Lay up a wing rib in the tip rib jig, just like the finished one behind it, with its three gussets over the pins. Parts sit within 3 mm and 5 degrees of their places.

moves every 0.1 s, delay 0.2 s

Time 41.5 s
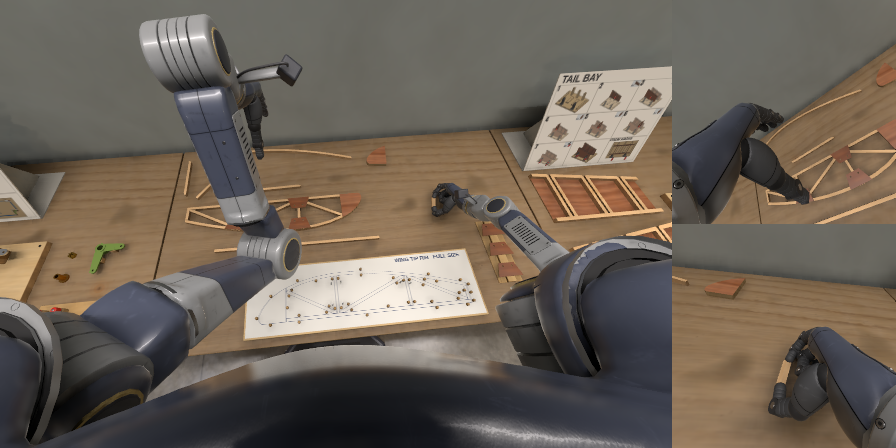C563 R580678358451587509519500598019t517523606i517570608m506544567r490541560l478540554e607605255 L462592348500600500510500400096t515512623i521394624m504394625r487393622l472396602e470608289 E494563

Re479521495
Re478520496
Re477519498
Re477517500
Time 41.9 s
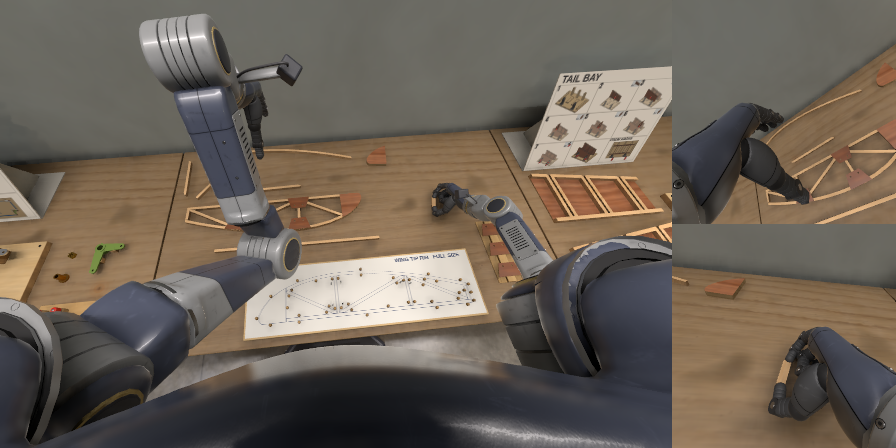C563 R580679358451587509519500598019t517523606i517570608m506544567r490541560l478540554e598614252 L462592348500600500510500400096t515512623i521394624m504394625r487393622l472396602e470608289 E494563

Re477515502
Re477514503
Re477513504
Re478511506
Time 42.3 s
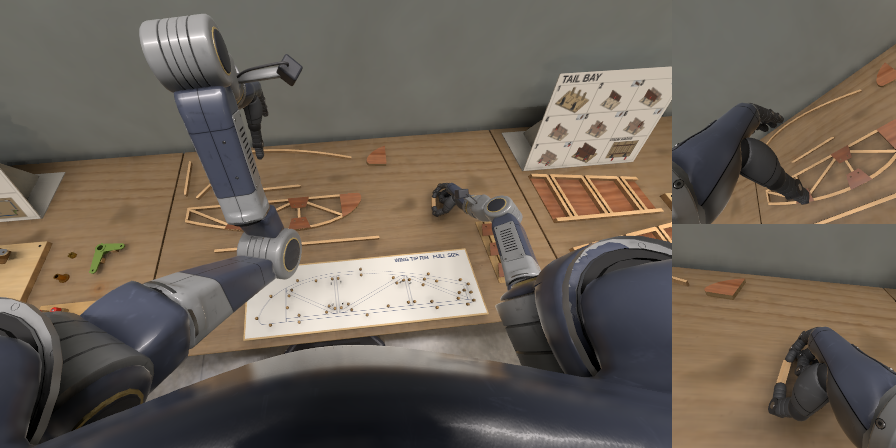C563 R580679358451587509519500598019t517523606i517570608m506544567r490541560l478540554e587622252 L462592348500600500510500400096t515512623i521394624m504394625r487393622l472396602e470608289 E494563

Re479509506
Re481508507
Re482507507
R499499499500500498500e487505506
